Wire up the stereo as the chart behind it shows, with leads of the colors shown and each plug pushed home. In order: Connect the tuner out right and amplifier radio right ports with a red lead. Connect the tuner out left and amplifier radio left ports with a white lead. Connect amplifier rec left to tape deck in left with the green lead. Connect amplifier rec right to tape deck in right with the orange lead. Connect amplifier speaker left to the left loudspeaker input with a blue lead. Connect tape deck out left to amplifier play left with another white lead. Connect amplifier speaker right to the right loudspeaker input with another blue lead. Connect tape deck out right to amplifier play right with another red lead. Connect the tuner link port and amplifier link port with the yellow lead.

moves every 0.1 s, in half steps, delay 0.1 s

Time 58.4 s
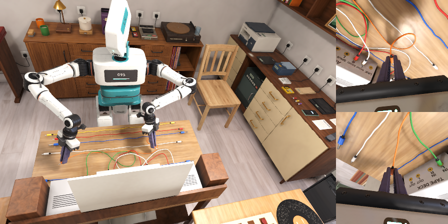C545 R397766397478592467578496437010e354686464 L516768435520592467550519584010e564691501

R520498475499468498500 L394498458490536508500e460508465
R524500477499468498500 L395500460490536508500e455508465
R526500481498468497500 L394502463490536506500e457508469
R525500484496468497500 L393502464490536506500e456514470
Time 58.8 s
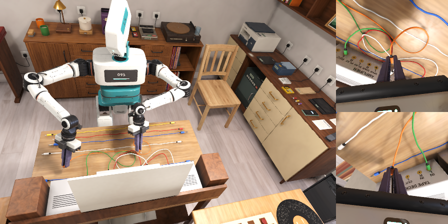C545 R402766392488592462591494458010e353687465 L493768427506590457570527566010e554692493

R526500485497468499500 L393500464490536508500e458514473
R528502489499468498500 L390500463490536508500e453516473
R534502490498468497500 L389500461490536508500e449518474
R535504492498468497500 L394500463490534506500e445516476
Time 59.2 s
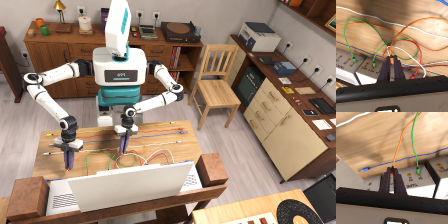C545 R408766389499591459598492481010e352689465 L469768419489587452583534543010e543695487

R536502494499468498500 L403500462490530506500
R536500494499468498500 L425504459491522505500
R534502495499470498500 L451506457496516505500
R531508494499472498500 L474514453497510504500
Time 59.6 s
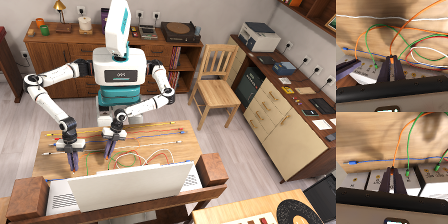C545 R416766388511591459599491506010e353690464 L450769410476584451589539524010e531699482

R529514491499476498500 L491518450
R523522485499482498500 L498520451
R517530481499490498500e520510487 L503518452
R512530484499496498500 L503516460
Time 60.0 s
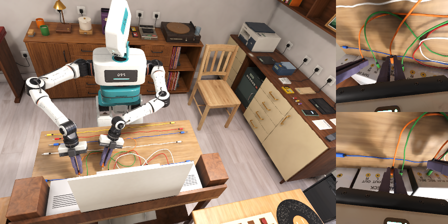C545 R421770385518590461597490521010e355693462 L448773400474583451589540521010e524704480

R509524488 L501512470
R503512494 L501508481
hold
hold
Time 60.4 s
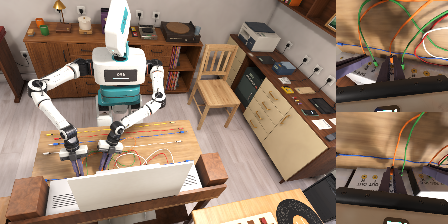C545 R423774383519590461597489523010e358695461 L448775394474583451589541521010e519707479

R500500500
hold
hold
hold
